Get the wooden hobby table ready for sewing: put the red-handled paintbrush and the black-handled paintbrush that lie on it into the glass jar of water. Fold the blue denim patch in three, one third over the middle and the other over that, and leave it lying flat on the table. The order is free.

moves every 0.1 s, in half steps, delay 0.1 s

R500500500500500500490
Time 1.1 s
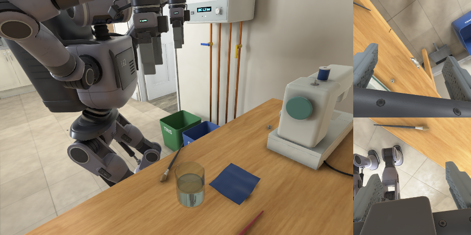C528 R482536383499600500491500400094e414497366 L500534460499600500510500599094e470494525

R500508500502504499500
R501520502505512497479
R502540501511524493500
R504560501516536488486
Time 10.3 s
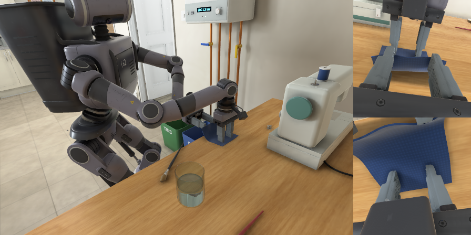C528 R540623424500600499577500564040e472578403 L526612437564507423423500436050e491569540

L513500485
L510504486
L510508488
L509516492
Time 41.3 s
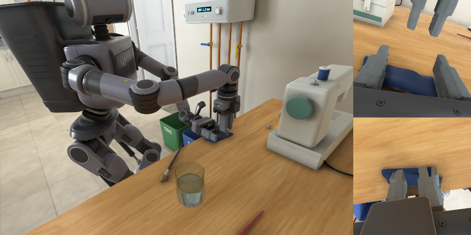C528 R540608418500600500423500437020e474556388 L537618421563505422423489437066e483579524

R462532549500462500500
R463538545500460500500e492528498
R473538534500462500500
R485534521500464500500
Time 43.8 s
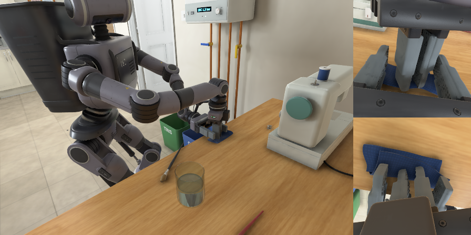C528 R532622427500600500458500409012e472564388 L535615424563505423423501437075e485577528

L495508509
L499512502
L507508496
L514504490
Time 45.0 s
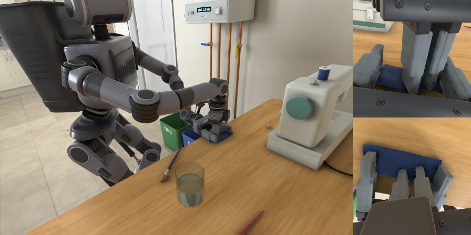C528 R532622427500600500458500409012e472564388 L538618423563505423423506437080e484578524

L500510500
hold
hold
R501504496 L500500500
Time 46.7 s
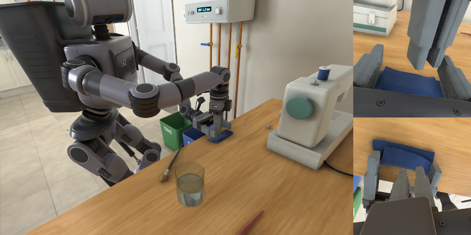C528 R533611426500600500457500410012e473559387 L538613424563505423423500437080e486576528

R515500471500538500500 L454498528
R512512462500538500500 L446502521500500500460e506496527
R501526461500538500500 L447514509501500502460
R493536469500536500500 L457524497503500503465
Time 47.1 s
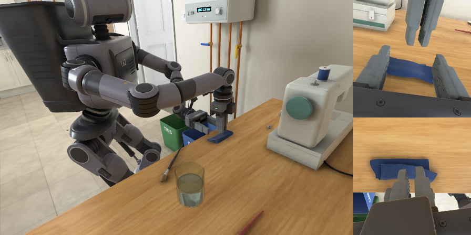C528 R536611421500600500438500422012e472559386 L530613429563505423423500437062e488575535

R492540479500522500500 L470526489503500503500
R493540489500508500500 L483522487503500503500
R497534497 L497520491
R498526499 L505516491
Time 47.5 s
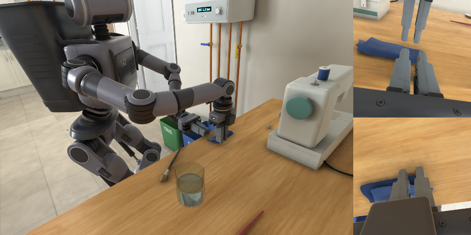C528 R535620415500600500423500437012e470562384 L521618428563509423423500436012e486577534

R500514500 L507508490
L510502488
L512500487
L512498489
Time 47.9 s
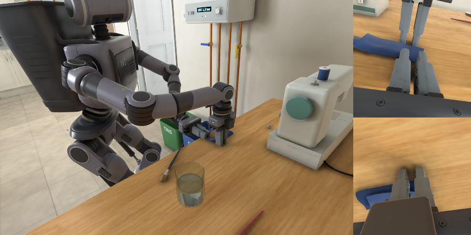C528 R534623415500600500423500437012e469564384 L522619426563509423423500437012e485579531

L509494490500500500500
L509494492499500498500
L509496492
L506496494498500499500
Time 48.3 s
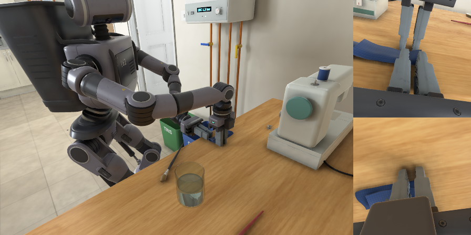C528 R534623415500600500423500437012e469564384 L524619424563508423423500437012e485578529

hold
L502500499
hold
hold
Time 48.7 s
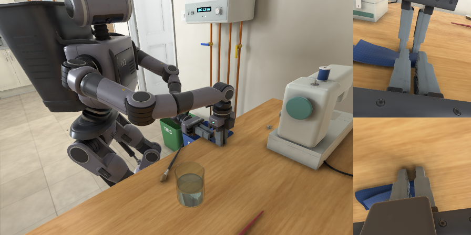C528 R534623415500600500423500437012e469564384 L525618423563507423423500437012e485579528

L503502497
L506500494499500498500
L507500492
L507500492498500499500
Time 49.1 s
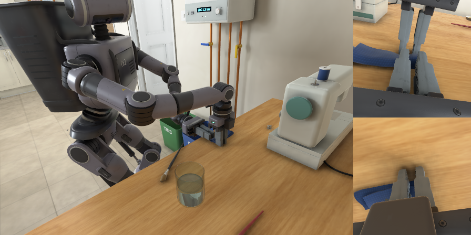C528 R534623415500600500423500437012e469564384 L526618422563506423423500437012e484579527

R500498500 L509500492496500499500
R501488498 L511502493497500497500
R503472497 L508506494497500497500
R503456497 L503508497497500497500
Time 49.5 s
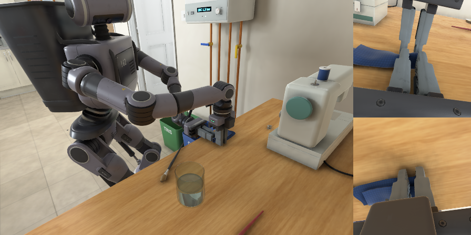C528 R535621415500600500423499437012e470563384 L528618420563503423423500436012e483580525

R501452496 L501510498497500497500
R501452498 L500512500497500497500
R498460499
R498472499 L500508500
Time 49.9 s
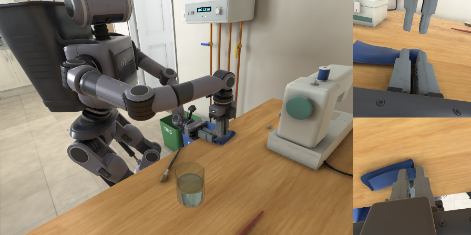C528 R535610414500600500423500437012e470559383 L528619420563500423423500437012e481582523

R501486498 L501494502503500503500
L506476508507500504516
L519464527505500504500
L534470546504500501500
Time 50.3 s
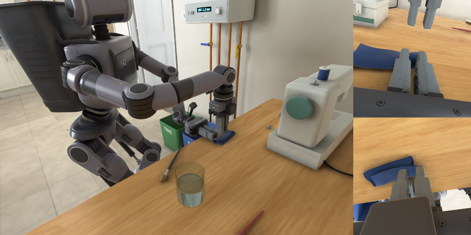C528 R535608414500600500423500437012e470557382 L529616422563504423423500437012e483579526

L543488551502500501500
L541502544e512490531
L528516523498500499500e500502506
L516524503497500497500
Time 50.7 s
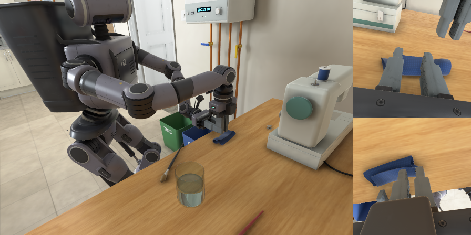C528 R535608414500600500423500437012e470557382 L538614432563505423423500437028e488575535

L507524492497500497500
L505520491497500497500
L504516495497500497500
L501514496497500497500
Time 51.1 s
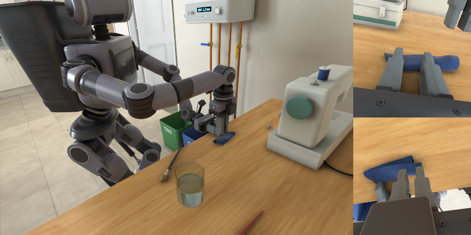C528 R535608414500600500423500437012e470557382 L540619430563501423423500437028e485579531

R500502500 L501514498
L500512500
L499494502505500506500
L498474501508500509512
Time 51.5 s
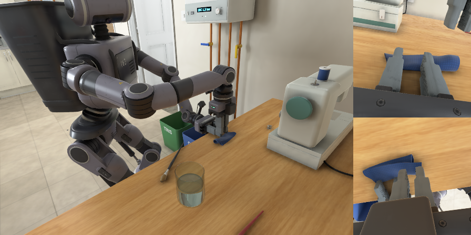C528 R535608414500600500423500437012e470557382 L540619430564499423423501436028e484580529

L491458508506500506500
L485458516505500504522
L475470526503500503500
L470480531503500503500
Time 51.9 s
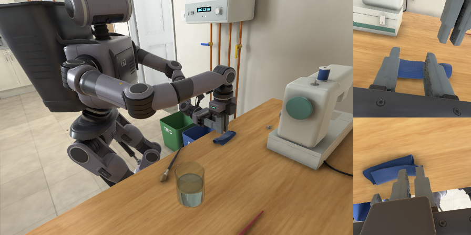C528 R535608414500600500423500437012e470557382 L538612432563505423423500437036e488574536

L478488523
hold
hold
hold
hold
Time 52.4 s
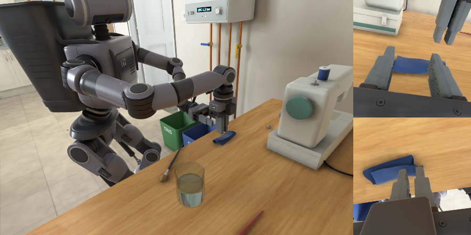C528 R535608414500600500423500437012e470557382 L534609436563507423423500437050e490572543

hold
R489506507500488500500 L517508484500500500485
R480514517500478500500 L535516469500500500478
R475522522500484500500 L536520463498500499500e488512448
R473526525 L533520468497500497500
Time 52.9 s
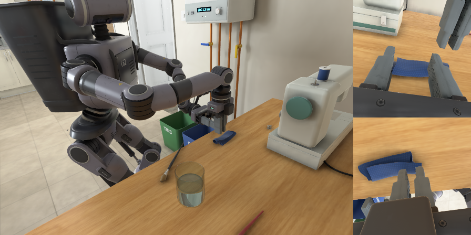C528 R533609416500600500428500430012e469558381 L538611433563507423423500437045e489573538

R478526523 L521524479
R485524516 L509528490498500499500
R491522508 L504526495498500499500
R497520503 L501522496
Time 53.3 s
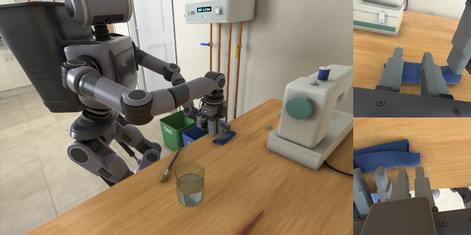C528 R528614420500600500430500429012e468561380 L542615428563505423423500437028e486577529

R499516502 L502518499499500498500
R500514500 L500514500
R501514498 L499512502
R502514499
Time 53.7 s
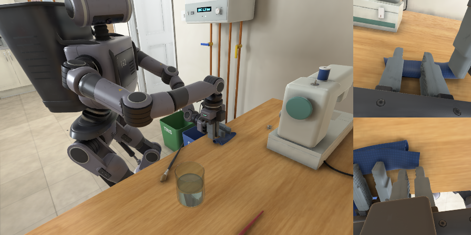C528 R527618421500600500430500429012e468563381 L543619427563502423423501437028e484580526

R502510499 L499512502501500502500
R505508497
R506506494
R508506494
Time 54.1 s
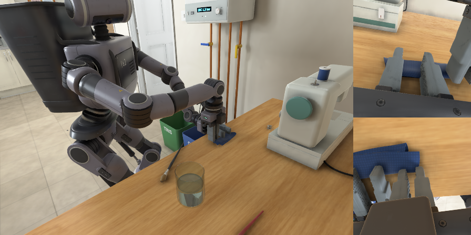C528 R528621421500600500430500429012e468564381 L543619427563501423423500437028e483580526

R508506494
R508506494
R506508494
R506510495
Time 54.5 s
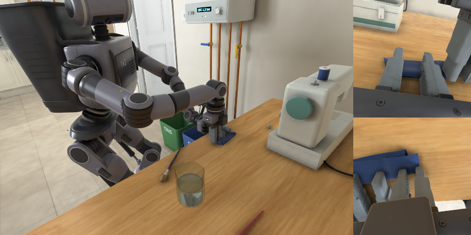C528 R529622419500600500430500429012e468564381 L543619427563501423423500437028e483580526

R506512495
R503514497
R501516498
R501512498 L500510500
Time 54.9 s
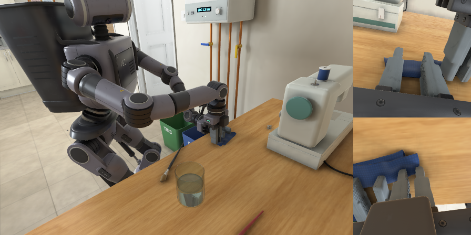C528 R530622419500600500430500429012e468564382 L543619427563501423423500437028e483580526

R501498496 L500498500
R501478496 L499482502503500503512
R501452496 L498464508503500503500
R502432494 L491454516503500503532
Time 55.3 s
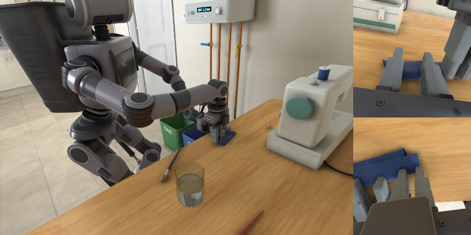C528 R530619418500600500430500429012e468563381 L543616428563503423423500437028e485579528

R502432492 L476464530503500503500
R500438492 L467476540503500503500
R499460496 L477488528
L491496510502500501500
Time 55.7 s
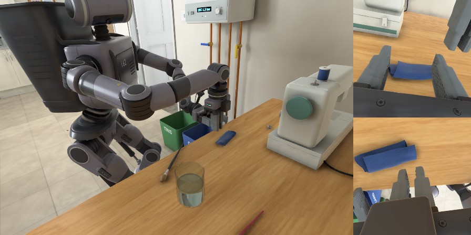C528 R531605417500600500430500429012e469557380 L538609435563507423423500436060e490573539

hold
hold
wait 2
L501502498
hold
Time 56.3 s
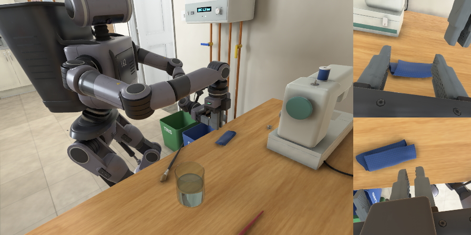C528 R531604417500600500430500429012e469556380 L537609435563507423423500436060e490572541

hold
hold
R491500495500508500504 L493498508500500500510
R480500492500518500508 L485496523500500500520
R462498486500530500500 L475494541
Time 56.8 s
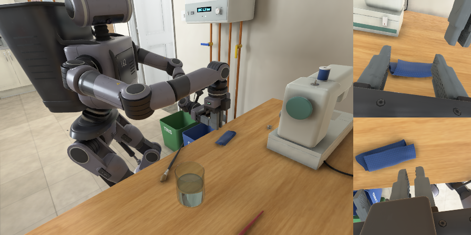C528 R530604417500600500429500429012e468556379 L537609435563507423423500437060e490572542

R449498482500542500510 L465492554498500499530e504486556
R438498477502550501500e457514456 L458490563
R434498476502554501504 L457488566500500500504
R432500475500556500500 L457488564
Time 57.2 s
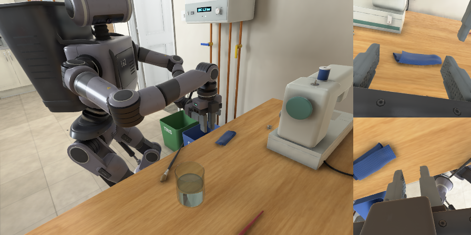C528 R521604413500600500413500450024e461558371 L530607445563507423423500437090e491570553

R432498475499556502504 L461490559
R433498473501556502500 L472494544
R435500474501554502500 L483496528
R438500477499552502500 L490498512
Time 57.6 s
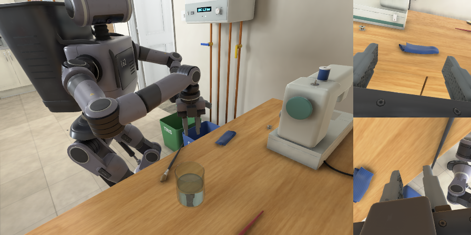C528 R504604407500600500400500496032e449559361 L521605459563507423423500436094e489568566

R443500481499546502500
R458498485500534500500 L500500500
R472500489502522501503
R487500496501512502500
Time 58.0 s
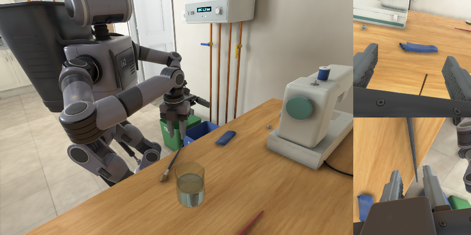C528 R492603403501600500405501530032e438558355 L520604461563507423423500437094e489568568

hold
hold
hold
hold
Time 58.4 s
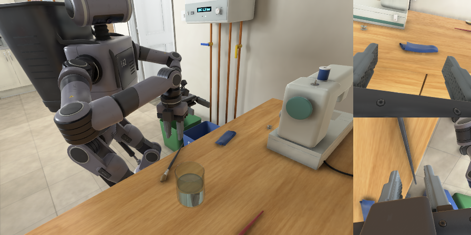C528 R490603402500600500406499535035e437557354 L520604461563507423423500437094e489568568

hold
hold
hold
L501500502
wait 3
R502518501
R504540501500498500500
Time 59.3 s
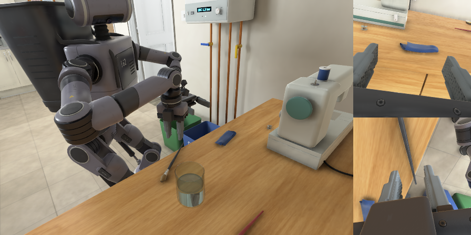C528 R491603402500600500406499535035e437557355 L520604461563507423423500437094e489568568

R504556501
R506560502
R504554501
R502542501
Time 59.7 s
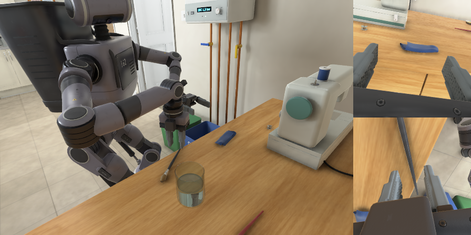C528 R491614402499600500406499534035e437561355 L520604461563507423423500437094e489568568

R500530500
R500520500
R500510500
hold
